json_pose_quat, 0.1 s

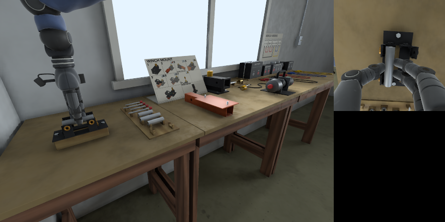R 764 296 99, -1 2 -100, 98 19 0, 16, tips 0 -20 176, 15 18 178, -15 18 178. Camera 177 155 311, 88 -30 -37, -34 -94 -5
{"arm": {"position": [0.764, 0.296, 0.099], "rotation": [0.008, -0.635, -0.772, -0.004], "gripper": 0.016, "thumb": [0.000, -0.020, 0.176], "index": [0.015, 0.018, 0.178], "middle": [-0.015, 0.018, 0.178]}}

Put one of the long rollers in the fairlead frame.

{"arm": {"position": [0.763, 0.296, 0.085], "rotation": [0.007, -0.635, -0.772, -0.005], "gripper": 0.001, "thumb": [0.000, 0.002, 0.166], "index": [0.015, 0.002, 0.171], "middle": [-0.015, 0.002, 0.172]}}
